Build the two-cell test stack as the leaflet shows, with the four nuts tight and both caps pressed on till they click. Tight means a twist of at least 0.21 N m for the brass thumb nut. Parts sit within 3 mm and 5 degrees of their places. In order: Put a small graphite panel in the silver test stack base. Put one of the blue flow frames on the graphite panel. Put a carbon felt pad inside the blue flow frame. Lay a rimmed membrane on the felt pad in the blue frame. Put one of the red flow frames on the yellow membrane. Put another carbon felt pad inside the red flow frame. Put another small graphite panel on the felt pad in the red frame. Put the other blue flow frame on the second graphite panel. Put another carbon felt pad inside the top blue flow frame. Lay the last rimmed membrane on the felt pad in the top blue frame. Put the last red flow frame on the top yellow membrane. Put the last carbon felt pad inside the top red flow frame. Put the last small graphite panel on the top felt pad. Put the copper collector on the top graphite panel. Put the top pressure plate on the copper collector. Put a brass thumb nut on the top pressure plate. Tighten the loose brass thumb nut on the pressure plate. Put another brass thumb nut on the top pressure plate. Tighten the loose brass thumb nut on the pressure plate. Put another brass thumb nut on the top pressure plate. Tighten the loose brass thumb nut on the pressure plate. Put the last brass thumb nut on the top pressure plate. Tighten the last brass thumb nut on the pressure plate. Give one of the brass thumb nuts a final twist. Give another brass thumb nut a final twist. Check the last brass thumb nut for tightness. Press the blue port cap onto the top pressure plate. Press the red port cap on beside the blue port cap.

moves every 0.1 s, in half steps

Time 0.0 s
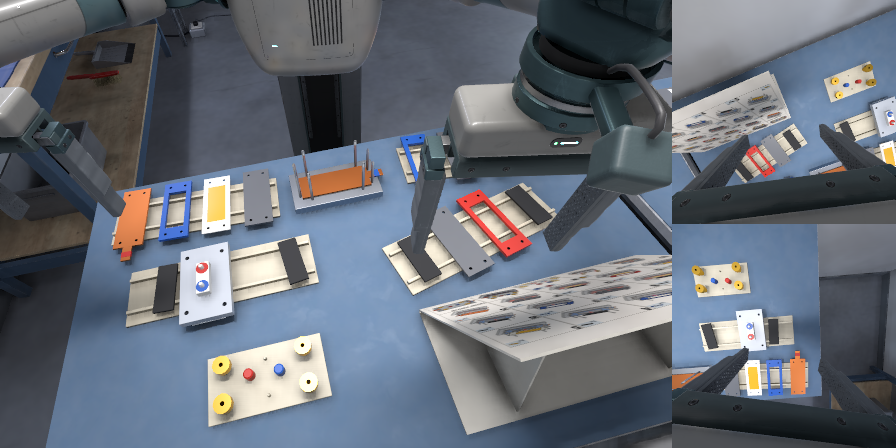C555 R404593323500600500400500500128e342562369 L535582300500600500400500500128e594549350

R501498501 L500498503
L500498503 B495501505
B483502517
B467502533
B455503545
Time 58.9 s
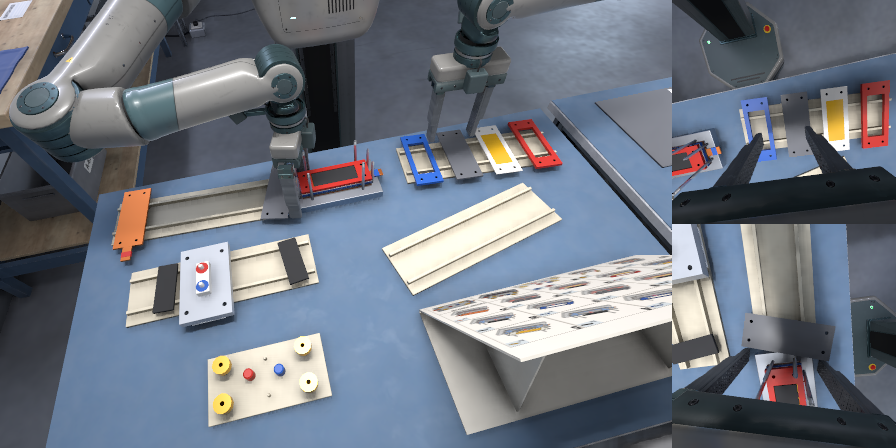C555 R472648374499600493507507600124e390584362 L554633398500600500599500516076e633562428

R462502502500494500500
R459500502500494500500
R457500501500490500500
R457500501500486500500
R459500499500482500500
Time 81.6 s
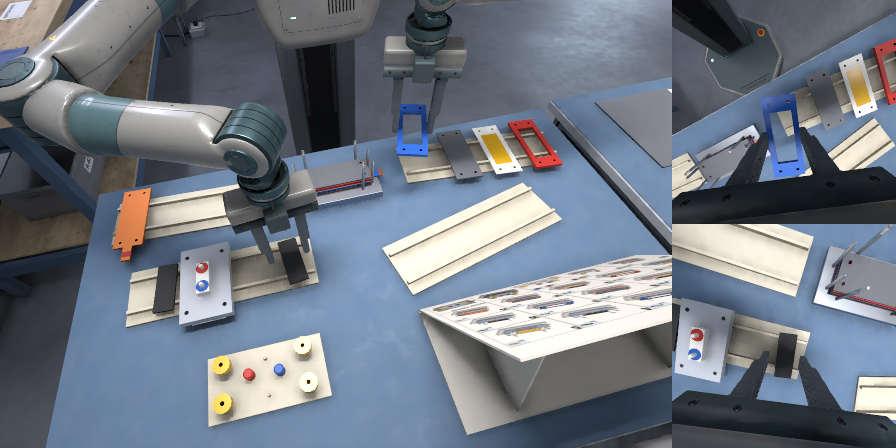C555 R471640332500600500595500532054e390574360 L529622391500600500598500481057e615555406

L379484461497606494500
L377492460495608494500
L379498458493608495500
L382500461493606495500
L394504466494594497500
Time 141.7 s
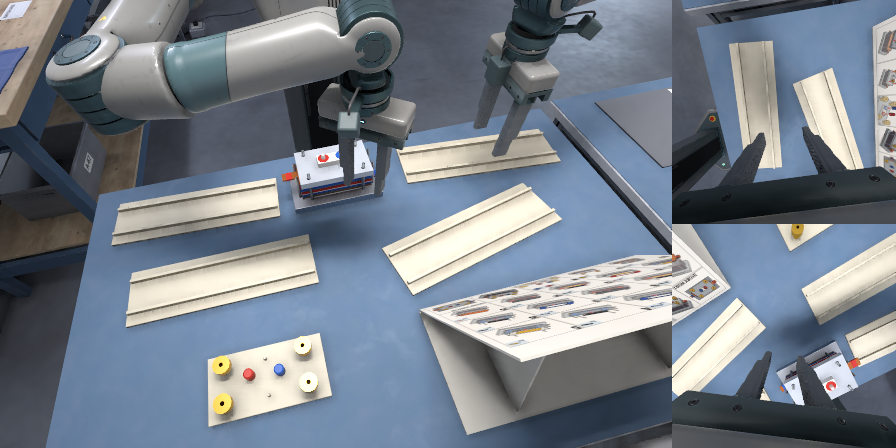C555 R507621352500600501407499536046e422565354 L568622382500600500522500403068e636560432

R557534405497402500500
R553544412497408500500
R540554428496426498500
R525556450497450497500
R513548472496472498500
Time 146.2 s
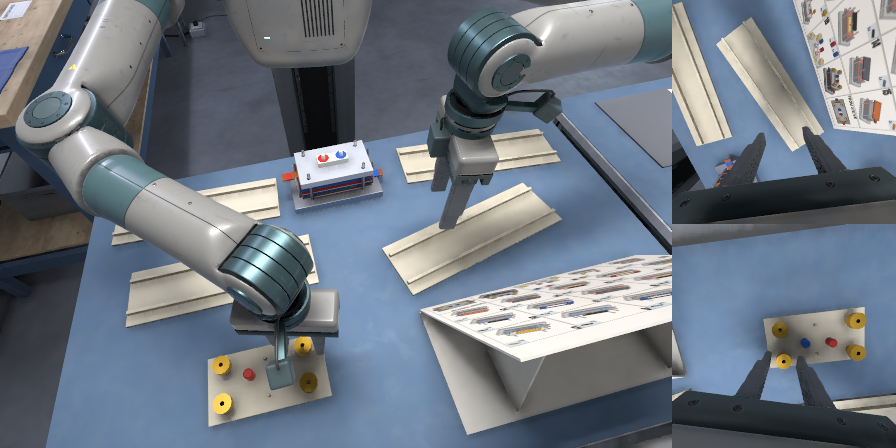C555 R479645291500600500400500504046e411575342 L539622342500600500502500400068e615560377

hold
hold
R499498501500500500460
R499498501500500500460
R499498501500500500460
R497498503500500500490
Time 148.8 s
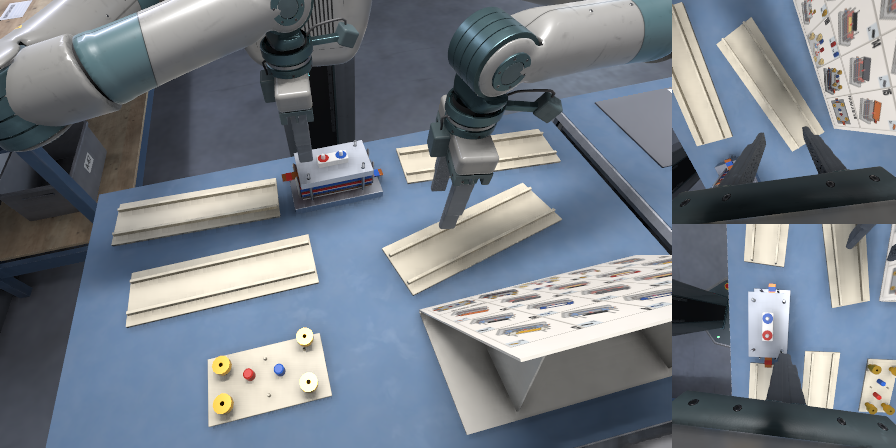C555 R480616367500600499514499401000e400560342 L539622342500600500502500400068e615560377

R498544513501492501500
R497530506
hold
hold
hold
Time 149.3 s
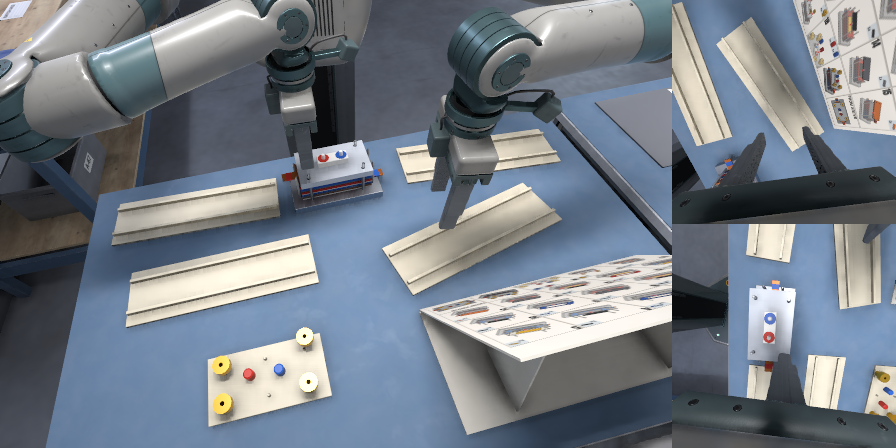C555 R480621368500600500516500401000e401565342 L539622342500600500502500400068e615560377

R498490480501514499540
R499484455501532499540
R498488421500554500533
R497500395500568500500
R496512379499578499500
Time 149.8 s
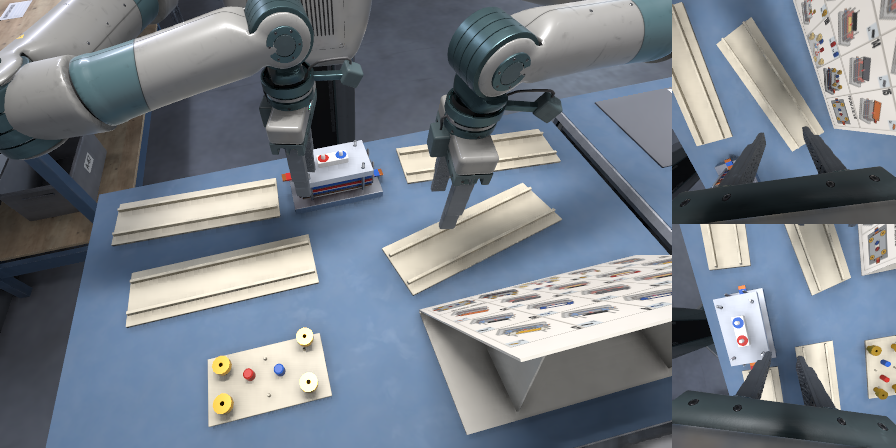C555 R480619353500600501484501401045e398564343 L539622342500600500502500400068e615560377

R498518372499582499500
R501520373497584500500
R504520373499584501500
R502518371497584500500
R498516370497584500500
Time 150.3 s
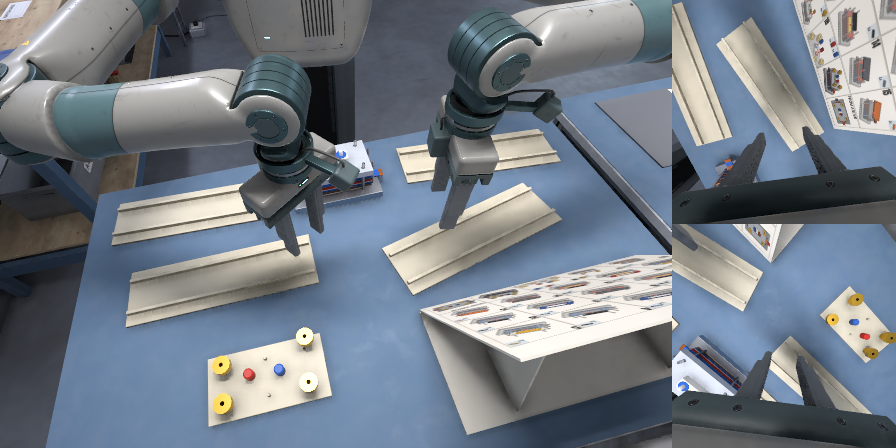C555 R481624326500600501429501429045e398566343 L539622342500600500502500400068e615560377

R495518369497584500500
R494522374497582500500
R493532382497578500500
R493540393497570500500
R496548420497552500500
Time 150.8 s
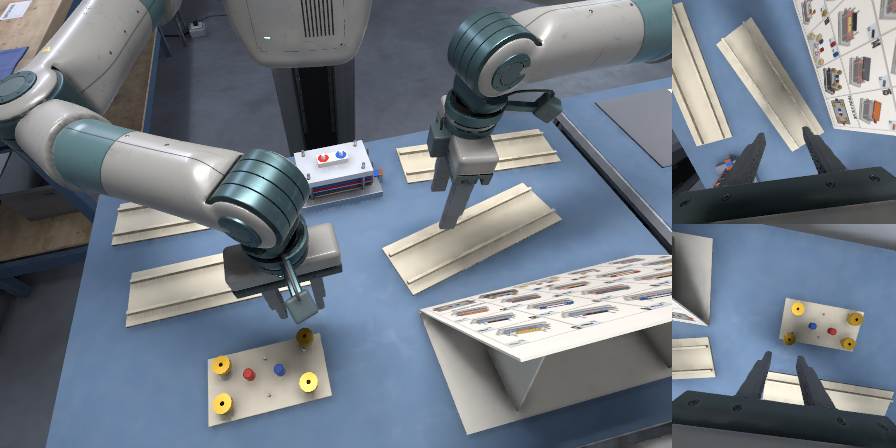C555 R480630300500600502402500480045e405568342 L539622342500600500502500400068e615560377

R497550449496532501500
R498536474496516501500
hold
R499504499
hold
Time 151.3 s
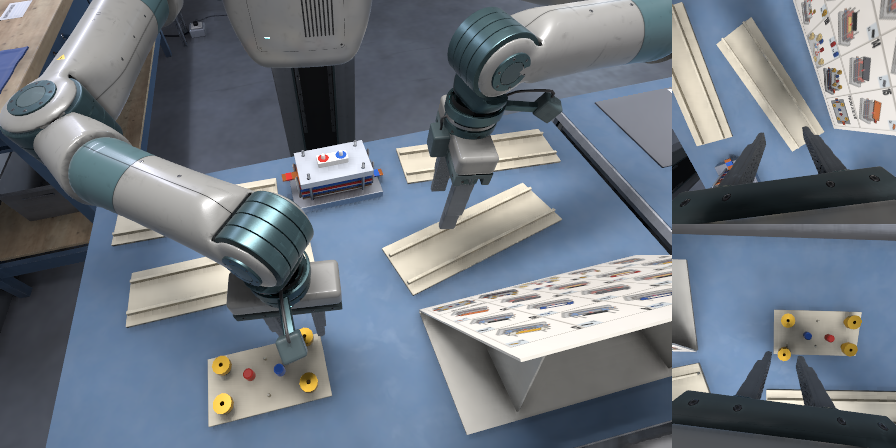C555 R480636295500600500401500490045e409571342 L539622342500600500502500400068e615560377

hold
R499518501
R497536503
R497548503
R499542501499500499500
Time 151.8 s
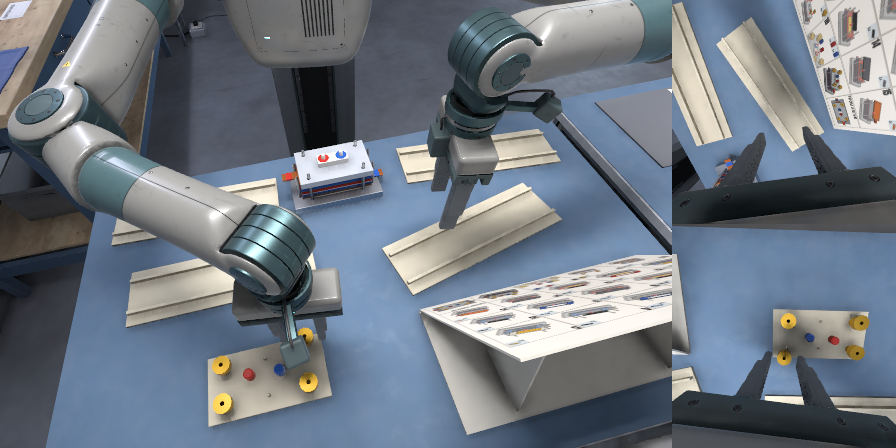C555 R480642295500600500401500490045e409574342 L539622342500600500502500400068e615560377

R499528501
hold
hold
hold
R499498501500500500460
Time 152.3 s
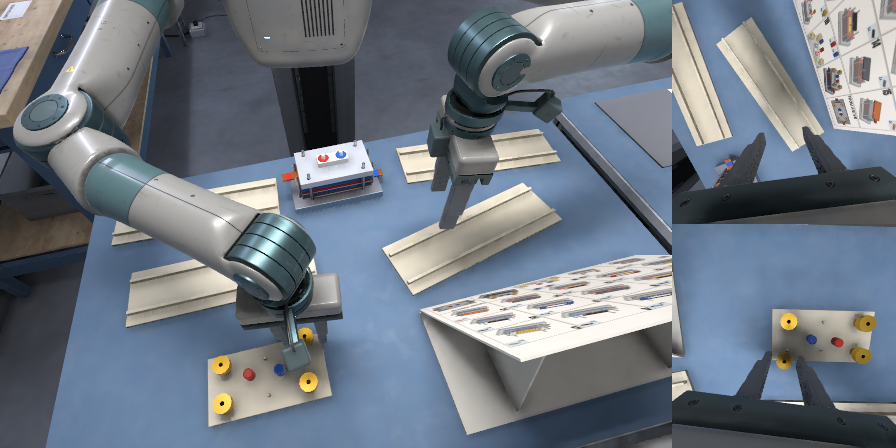C555 R480645295500600500401500490045e409576342 L539622342500600500502500400068e615560377

R499498501500500500460
R499498501500500500469
hold
R497494503
R497476506
R497454511500496500500
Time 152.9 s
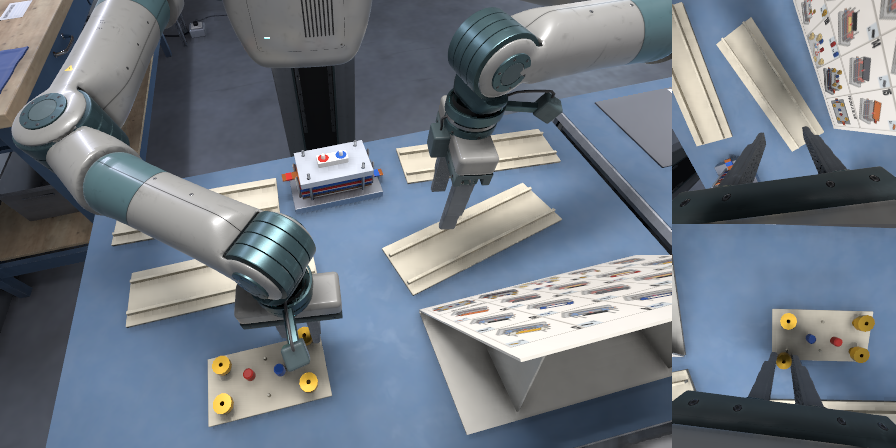C555 R480643295500600500401500490026e409576342 L539622342500600500502500400068e615560377

R495440537500482500500
R495440566500462500500
R497442595500442500500
R499442612501428499500
R501442623503422500500
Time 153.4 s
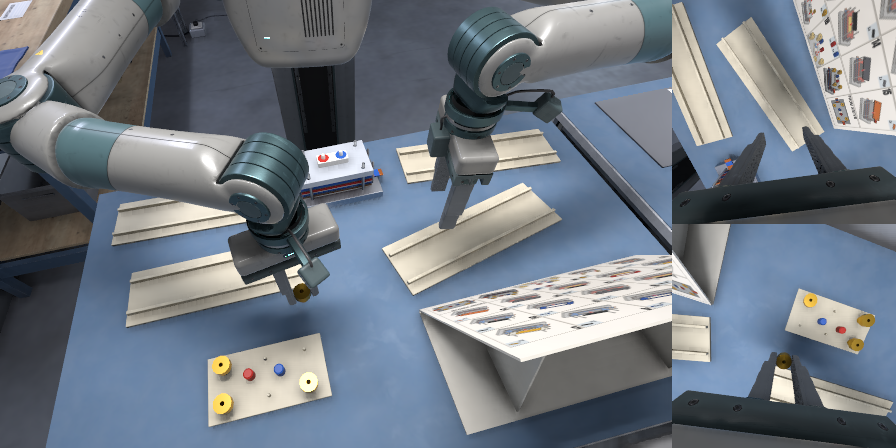C555 R480631311500600499410500456026e401570342 L539622342500600500502500400068e616560377

R501442629503420500500
R501444629501420501500
R498446629501418501500
R501446629501418501500
R500446632504418502500
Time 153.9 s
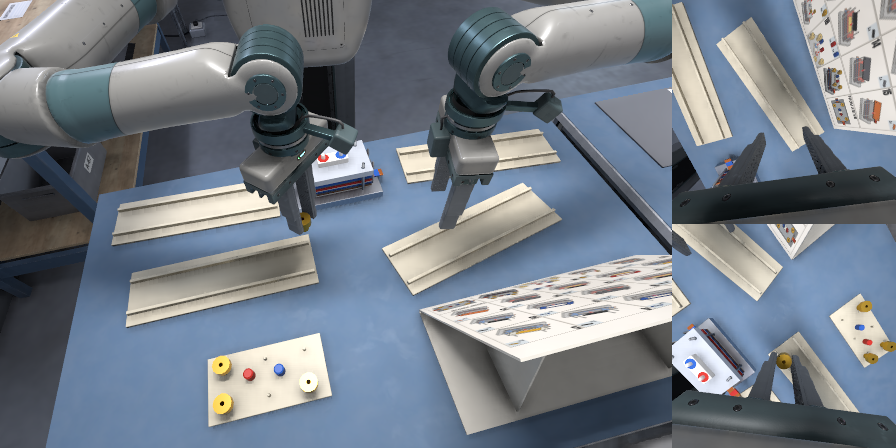C555 R480619338501600498451499413026e396563343 L539622342500600500502500400068e616560377

R500448635504418502500
R499454633503420500500
R501466623501424501500
R500484608501432501500
R502506579501450501500
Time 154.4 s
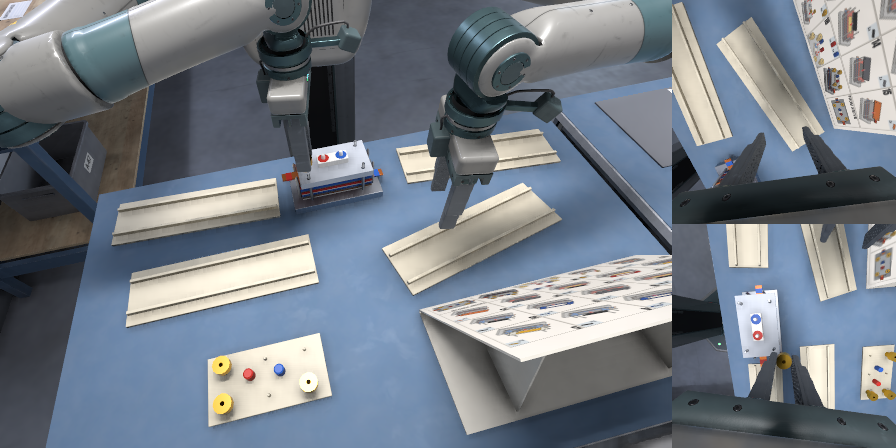C555 R480612363500600499504499400026e399559342 L539622342500600500502500400068e615560377

R499528550503468500500
R497542527503484500500
R495546512501492499500
R495532507
hold
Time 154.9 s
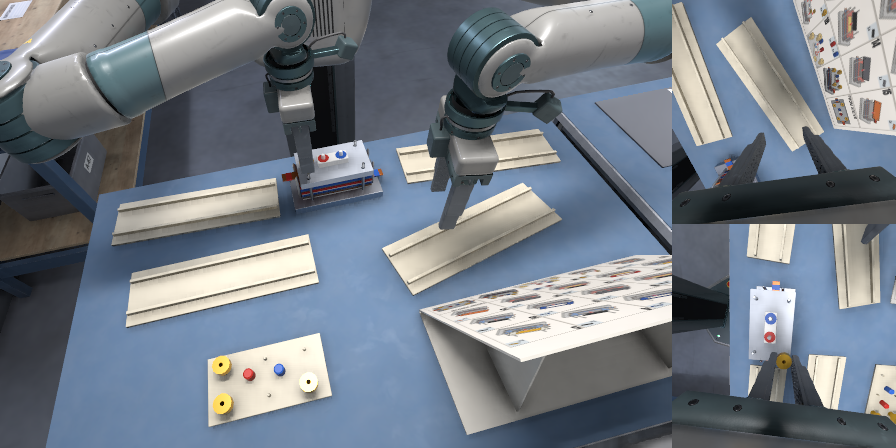C555 R480620368500600500515500401026e401565342 L539622342500600500502500400068e615560377

hold
hold
R499500499
R499502496
R497504497
hold
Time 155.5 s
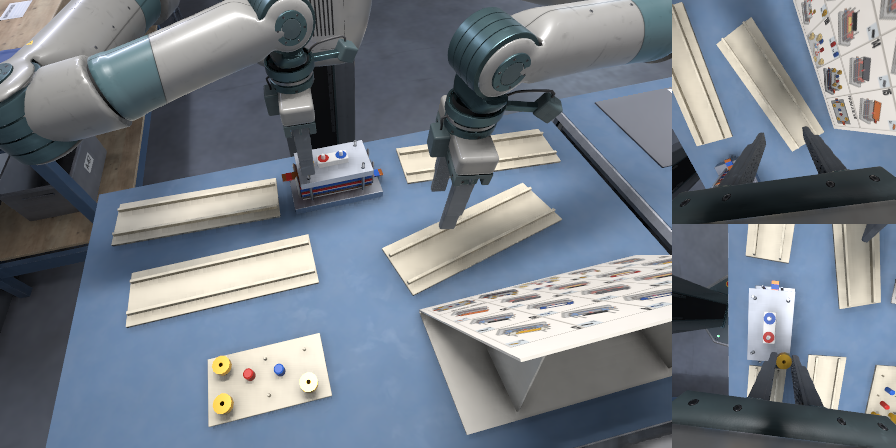C555 R480621367500600500515500401026e400566342 L539622342500600500502500400068e615560377

R499504501
R499506501
R499508501
R497508500
R497512500
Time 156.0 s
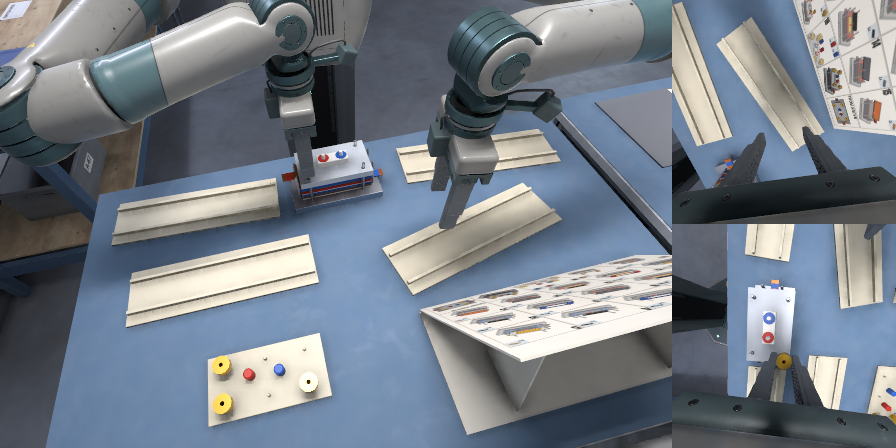C555 R480623367500600500515500401026e400567342 L539622342500600500502500400068e615560377

R497512500
R499510501
hold
hold
R497502500499548501500
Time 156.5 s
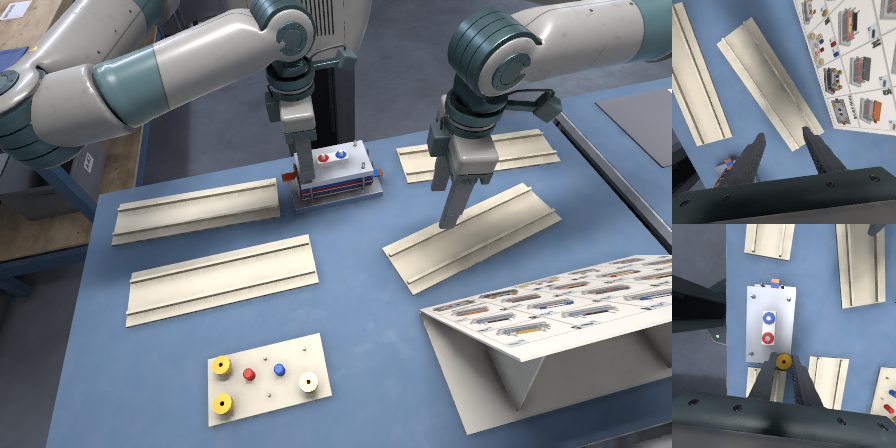C555 R480624368500600500515500401026e400568343 L539622342500600500502500400068e615560377

R497502500499594501500
R497502500499630501500
R497502500500640500500e499496501
R497502500500642500500
R496502498499644501500
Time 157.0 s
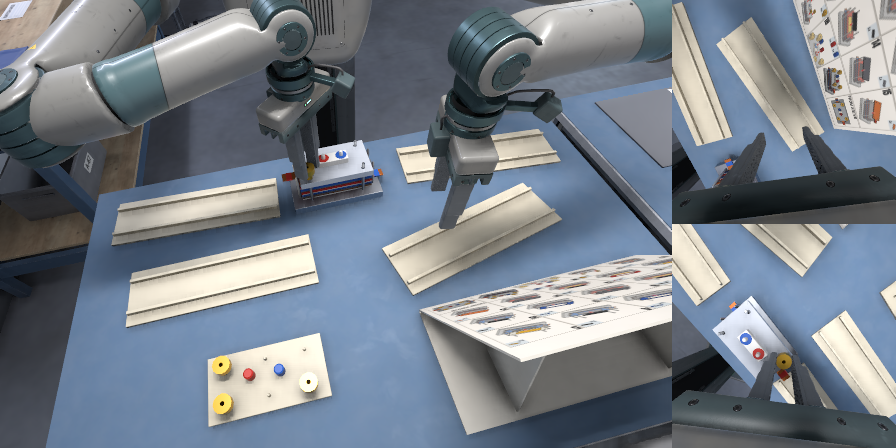C555 R480624368500600500436500423026e400568343 L539622342500600500502500400068e615560377

R496502498499644501500
R497502500500644500500
R499502499500644500500
R499502499500644500500e497494500
R499502499500644500500
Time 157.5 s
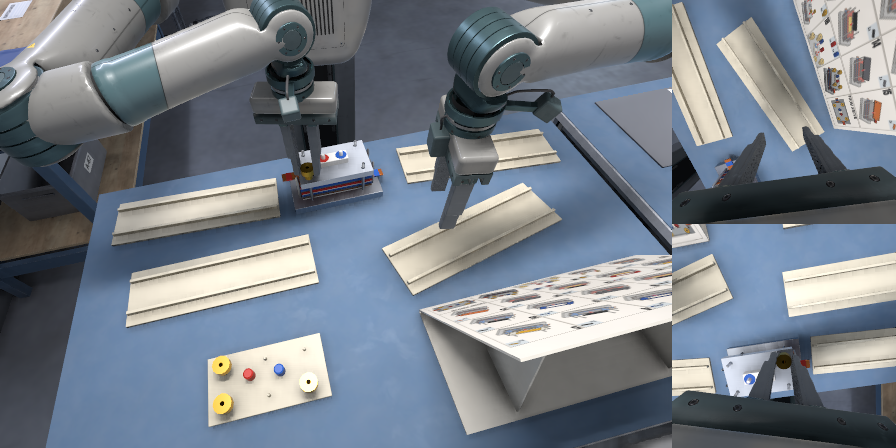C555 R480624368500600500402500518026e400567343 L539622342500600500502500400068e615560377

R497502500499644501500
R497502500499644501500
R497502500500644500500
R496502498500644500500
R497502500500644500500
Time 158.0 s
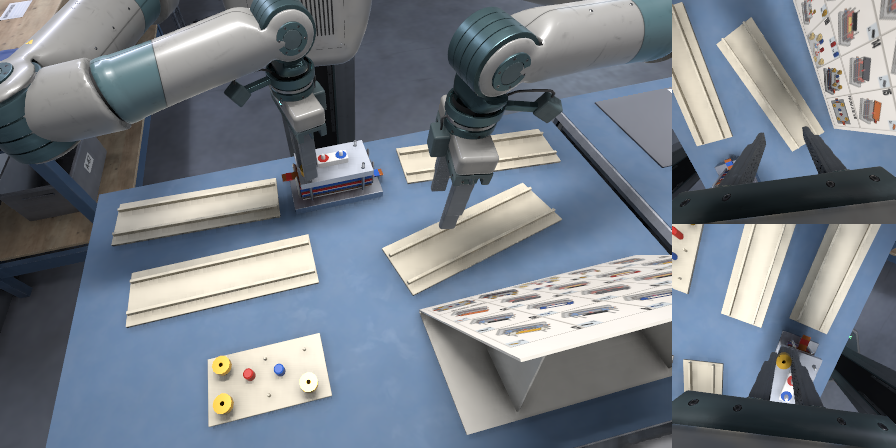C555 R480624368500600500468500595026e400566342 L539622342500600500502500400068e615560377

R499500499500644500500
R499500499500644500500
R499500499500644500500
R499500499499644499500
R499500499497644500500e500492500
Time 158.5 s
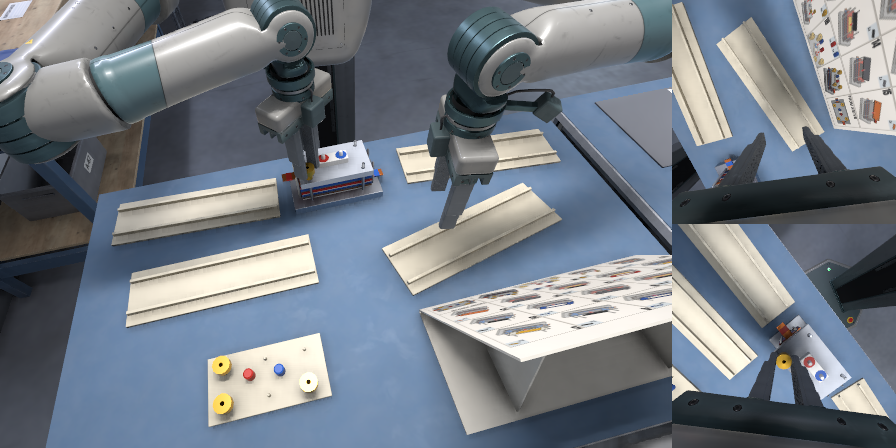C555 R480624367500600501567499574026e400566342 L539622342500600500502500400068e615560377

R499500499497644500500
R500500497500644500500
R500500500500644500500
R499500499500644500500
R499500499500644500500
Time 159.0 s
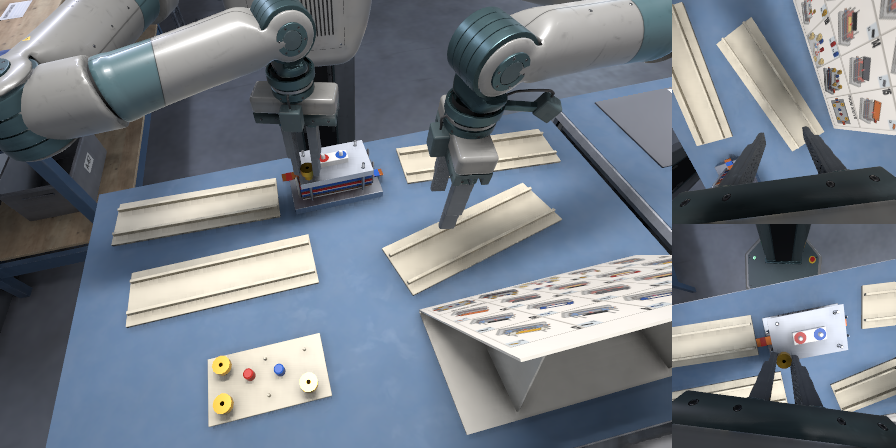C555 R480624367500600500597500478025e399565342 L538622342500600500502500400068e615560377

R499500499500642500515e497490500
R499500499500576500509
R499500499500484500500
R499500501500408500500
R497500503500372500500
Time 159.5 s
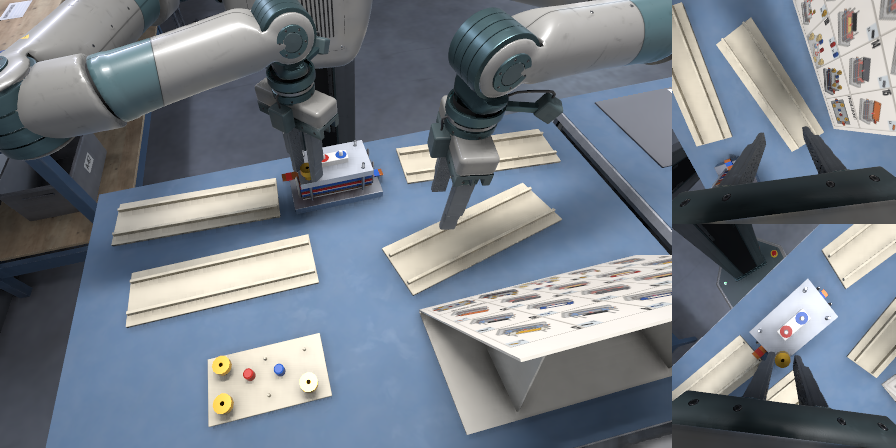C555 R480625367500600500585500447034e399564342 L539622342500600500502500400068e615560377

R497502503500360500500
R499500501499358499500
R499502501499358499500e499506501
R499502501500358500500
R497502503500358500500
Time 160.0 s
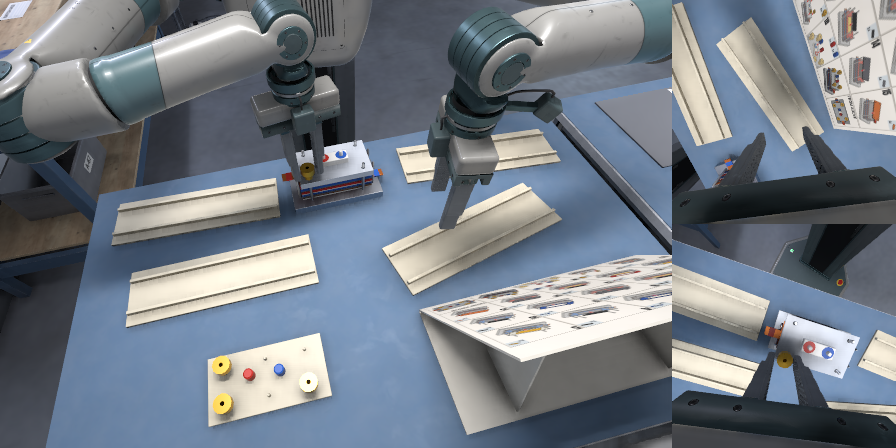C555 R480625367500600500588500547034e399565342 L539622342500600500502500400068e615560377

R497502503500358500500
R499500501499358499500
R499500501499358499500
R500498503500358500500
R498498504500358500500
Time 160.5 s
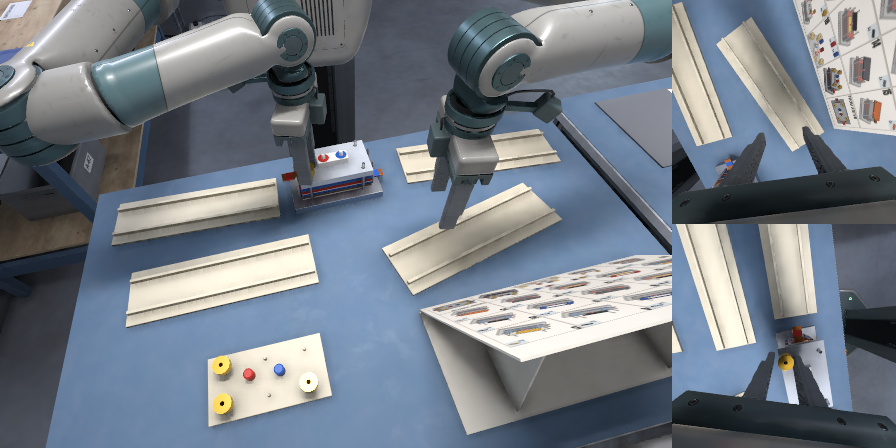C555 R480626367500600500502500600034e399567343 L539622342500600500502500400068e615560377

R498498504500358500500e497498500
R497500503500358500500
R497498503500358500500
R499498501500358500500
R499496501500358500500
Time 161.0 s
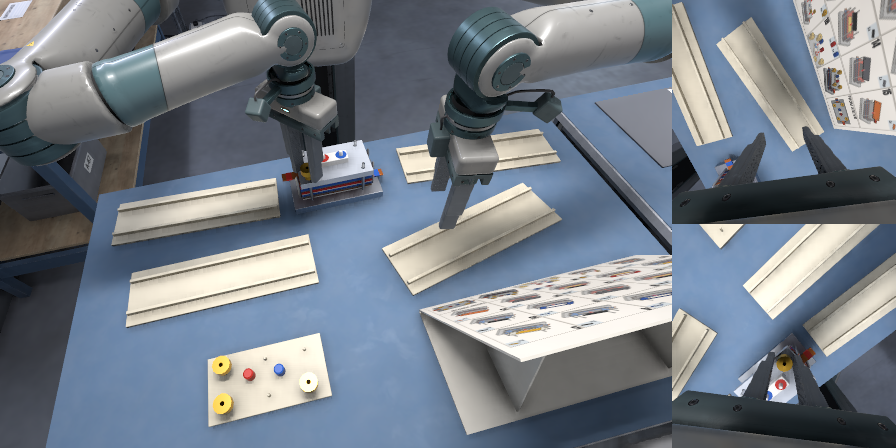C555 R480626367500600500414500551034e400567342 L539622342500600500502500400068e615560377

R499498501500358500500
R497498503500358500500
R497500503500356500500
R499500501500356500500
R499500501500358500500e497500500
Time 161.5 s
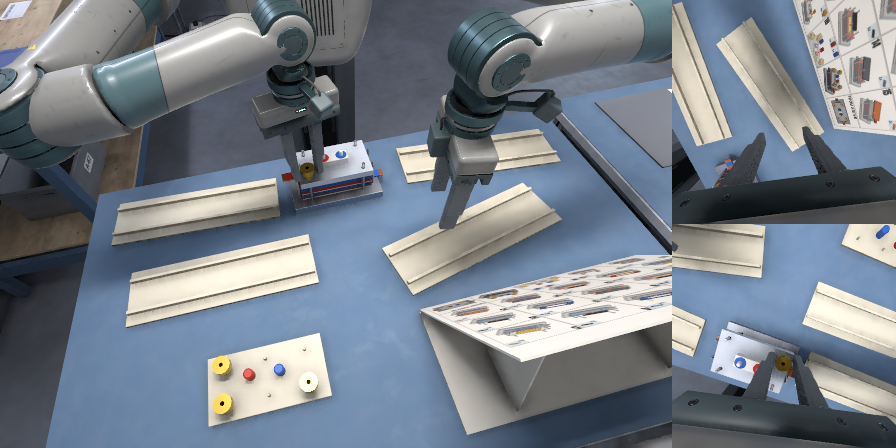C555 R480625367500600500414500449034e400568343 L539622342500600500502500400068e615560377

R499500501500358500500
R499498501499358499500
R497498503499358499500
R498498504499400499466
R497498503499490501500
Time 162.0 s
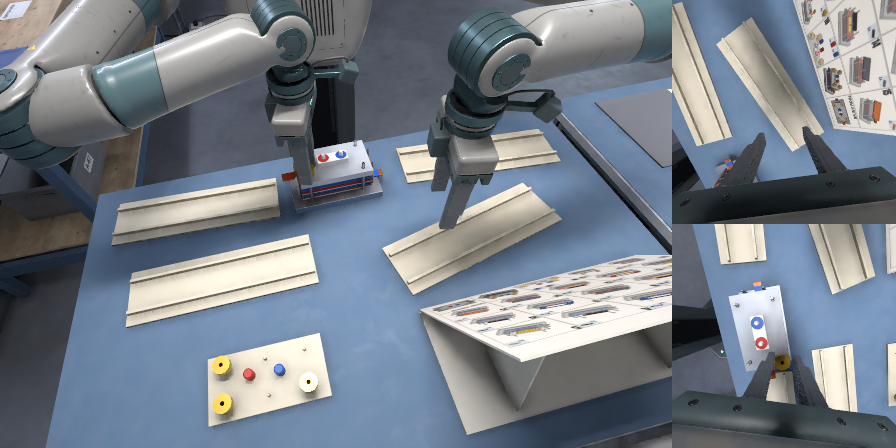C555 R480626368501600501498501400027e399568343 L539622342500600500502500400068e615560377

R497498497499574501500
R497498497499622501500
R497496497499640501500e500492500
R497498497499644501500
R497498497499646501500
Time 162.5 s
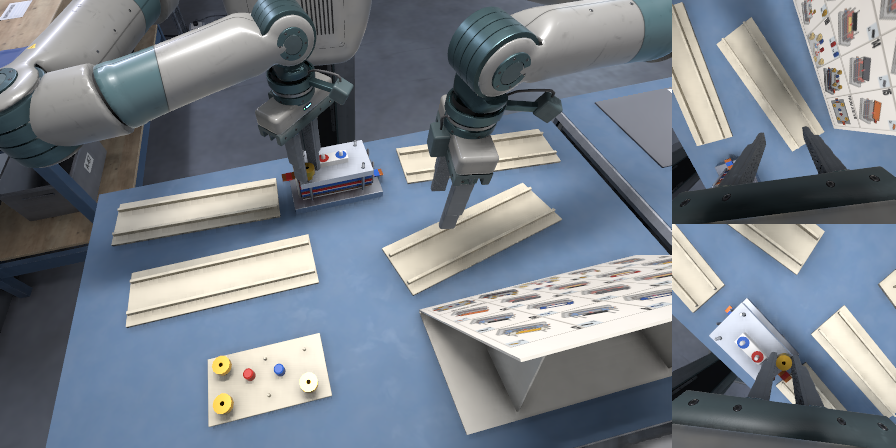C555 R480626368500600500430500428027e400567343 L539622342500600500502500400068e615559377

R497498497499646501500
R497498497499646501500
R497498497499644501500e496494498
R499498499499644501500
R497498500499646501500
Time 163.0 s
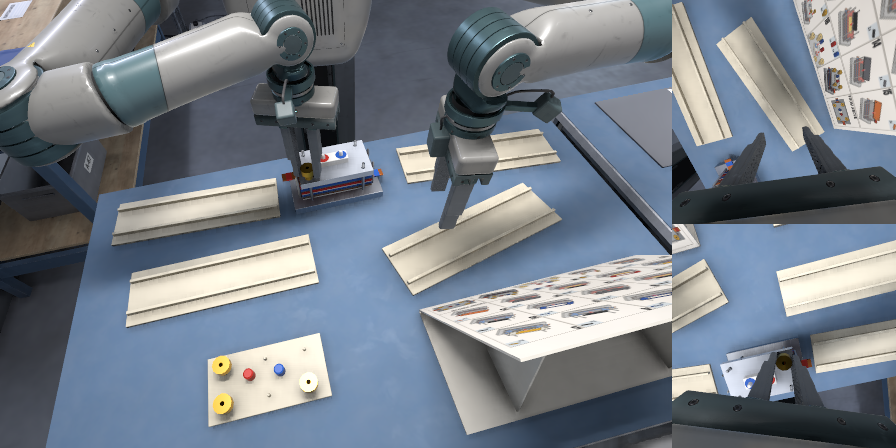C555 R480626368500600500403500526027e399567343 L539622342500600500502500400068e615560377

R497498500500646500500
R499498499500646500500
R499498499500644500500
R499498499500644500500
R499498499500646500500
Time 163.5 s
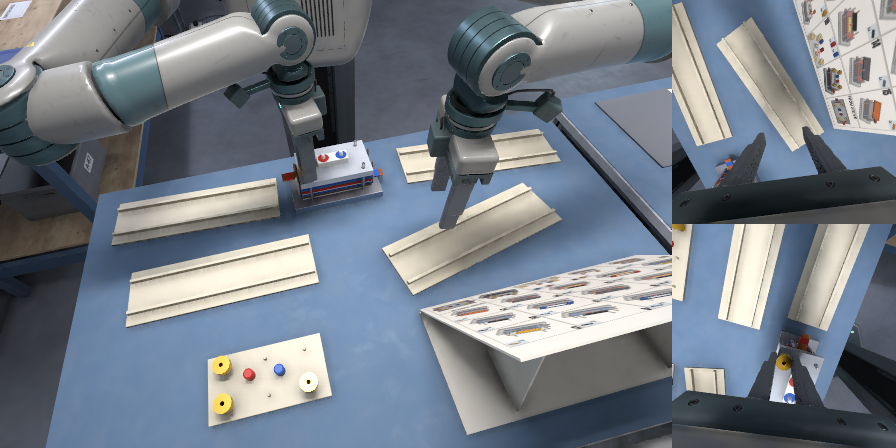C555 R480626368500600500475500597027e399567342 L539622342500600500502500400068e615560377

R499498499500646500500
R499498499500646500500
R497498497500646500500e494492500
R497498497500646500500
R497498497500644500500
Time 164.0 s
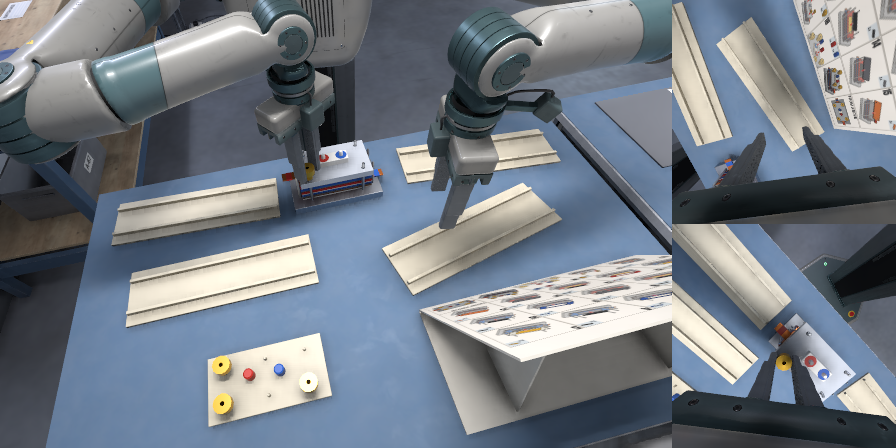C555 R480626367500600500573500568027e399566342 L539622342500600500502500400068e615560377

R497498497500644500500
R497496497500646500500
R497496497500646500500
R499496499500646500500
R499496499500646500500
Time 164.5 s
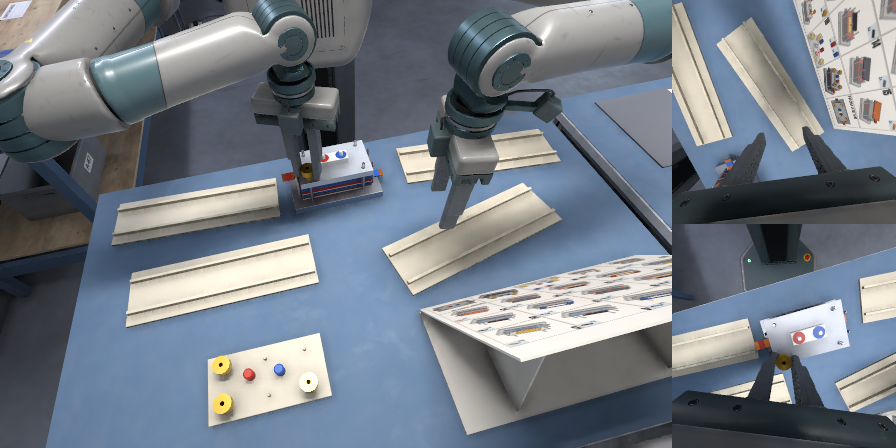C555 R480626367500600501595500470027e399565342 L539622342500600500502500400068e615560377

R499496499499634501500
R499496499499594501500
hold
hold
hold
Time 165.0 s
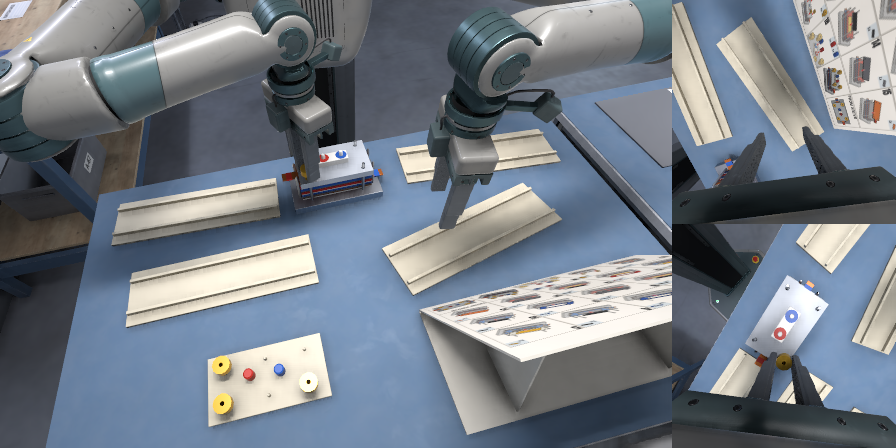C555 R480626367500600500561500421027e399565342 L539622342500600500502500400068e615560377

hold
R499496499500494500515
R499496499500456500507
R497496500500410500500
R497498503499376501500
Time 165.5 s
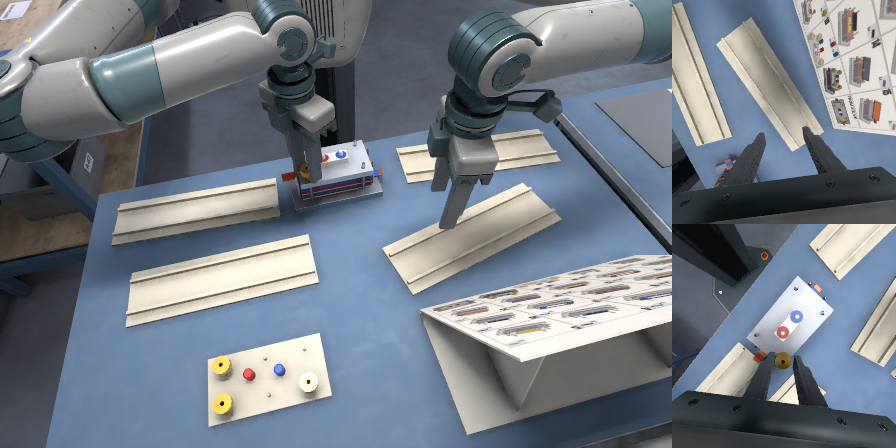C555 R480625367500600500577500436034e399565342 L539622342500600500502500400068e615560377

R497498503497362500500
R499498501499358499500
R499500501500358500500
R499500501500358500500
R497500503500358500500
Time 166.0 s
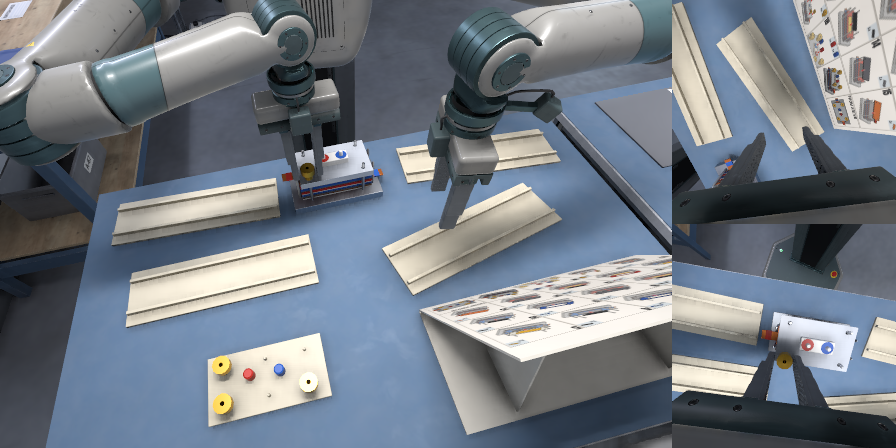C555 R480626367500600500594500534034e400567342 L539622342500600500502500400068e615560377

R497500503500358500500
R497498503500358500500e494500500
R499498501500358500500
R499498501500358500500
R500498503500358500500
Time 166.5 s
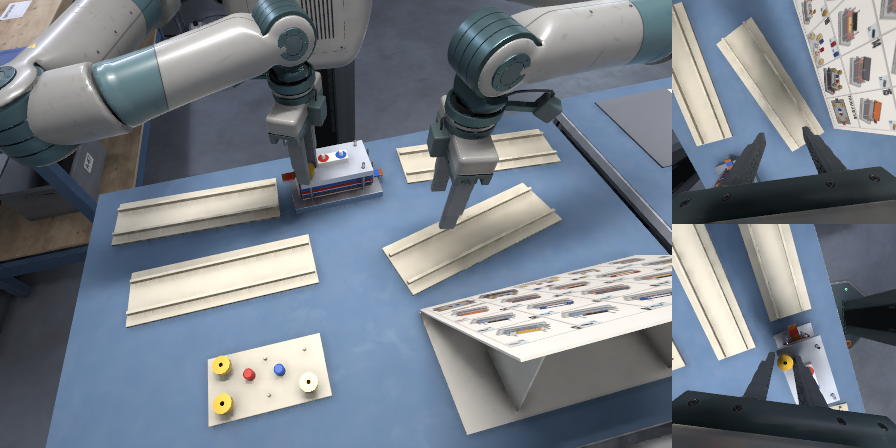C555 R480626367500600500516500599034e400567342 L539622342500600500502500400068e615561377

R500498503500358500500
R499498501500358500500
R497498503500358500500
R497498503500358500500e499500501
R497498503500358500500
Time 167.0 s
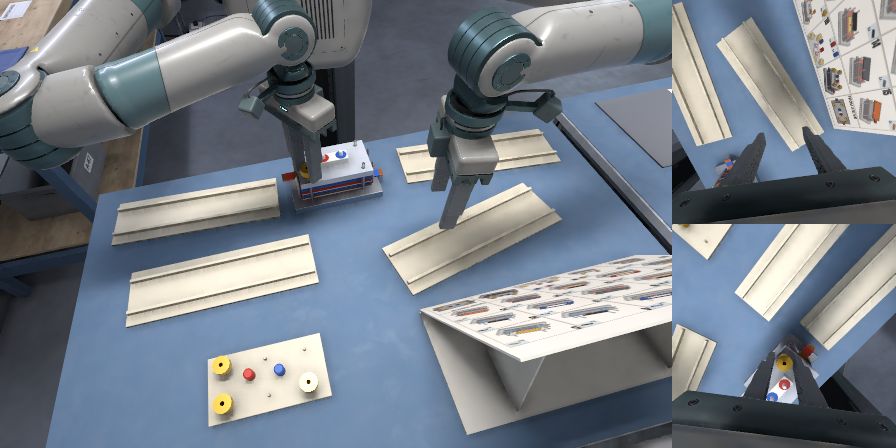C555 R480626367500600500422500562034e400568342 L539622342500600500502500400068e615560377

R497498503500358500500
R497500503500358500500
R499498501500358500500
R499498501500358500500
R500498503500358500500
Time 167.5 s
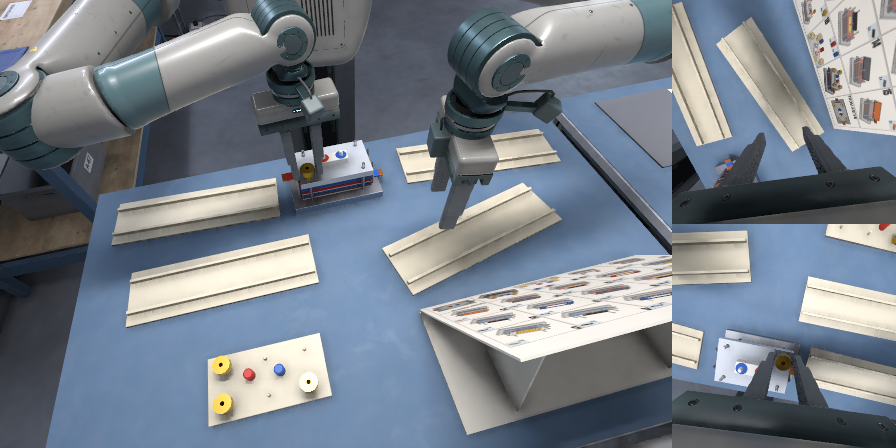C555 R480625367500600500407500462034e400568343 L539622342500600500502500400068e615560377

R500498503500358500500
R500498503500358500500
R499498501500358500500
R499498501499360499466
R499500501499424499500
